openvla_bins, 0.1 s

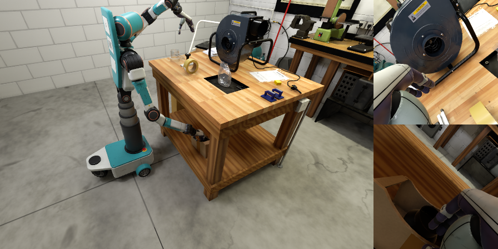R 102 125 1653, 9 74 67, 82 -44 37, 23, tips 15 28 122, 21 66 123, 4 66 123, -13 67 119, -27 72 107. L -2 -674 1364, -1 79 61, -87 30 -40, 93, tips 15 10 122, 21 -103 119, 4 -105 123, -13 -106 119, -28 -102 98. Camera 1487, 1 -79 -62

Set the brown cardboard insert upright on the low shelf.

126 123 113 128 128 128 84 128 127 128 128 128 128 128 128 128 128 128 128 128 128 128 128 128 128 128 128 128 255 128 128 128 128 128 128 128 128 128 128 128 128 128 128 128
